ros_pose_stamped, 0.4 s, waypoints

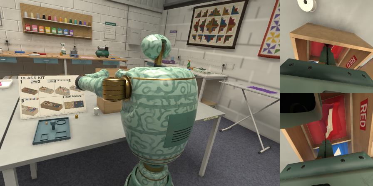R 599 -31 897, 6 5 -100, 100 -6 5, 2. L 603 66 899, 4 -17 -98, 100 -6 5, 2. Base. Camera -530 526 1368, 78 -54 -31, -54 -83 10
right_pose: {position: {x: 0.5986, y: -0.0314, z: 0.8969}, orientation: {x: 0.728, y: 0.685, z: 0.037, w: 0.001}}
right_gripper: {position: 0.0018}
left_pose: {position: {x: 0.6028, y: 0.0660, z: 0.8993}, orientation: {x: 0.725, y: 0.683, z: -0.046, w: 0.077}}
left_gripper: {position: 0.0023}
base: {forward: 0.0000, left: 0.0000, turn_left: 0.000}

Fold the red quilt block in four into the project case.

right_pose: {position: {x: 0.5807, y: -0.0291, z: 0.8782}, orientation: {x: 0.731, y: 0.682, z: 0.022, w: -0.013}}
right_gripper: {position: 0.0000}
left_pose: {position: {x: 0.5863, y: 0.0675, z: 0.8791}, orientation: {x: 0.727, y: 0.681, z: -0.057, w: 0.061}}
left_gripper: {position: 0.0000}
base: {forward: 0.0001, left: 0.0003, turn_left: 0.000}
